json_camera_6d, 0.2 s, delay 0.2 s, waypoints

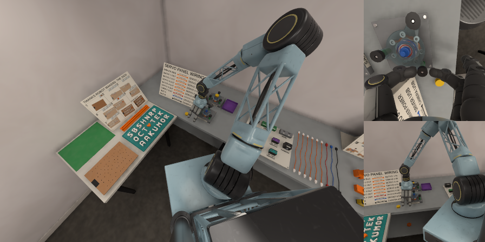R 149 -83 1034, 0 56 83, -70 60 -40, 27, tips 0 -29 157, 30 97 176, 0 21 160, -30 98 176. Base. Camera 872, 0 -56 -83
{"arm": {"position": [0.149, -0.083, 1.034], "rotation": [0.719, 0.578, -0.386, -0.695, 0.597, -0.399], "gripper": 0.027, "thumb": [0.000, -0.029, 0.157], "index": [0.030, 0.097, 0.176], "middle": [0.000, 0.021, 0.160], "ring": [-0.030, 0.098, 0.176]}, "base": [0.000, 0.000, 0.000]}

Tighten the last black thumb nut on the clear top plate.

{"arm": {"position": [0.152, -0.084, 1.035], "rotation": [1.000, 0.022, -0.011, -0.025, 0.830, -0.557], "gripper": 0.027, "thumb": [0.000, -0.027, 0.157], "index": [0.030, 0.106, 0.170], "middle": [0.000, 0.023, 0.160], "ring": [-0.030, 0.106, 0.171]}, "base": [0.000, 0.000, 0.000]}
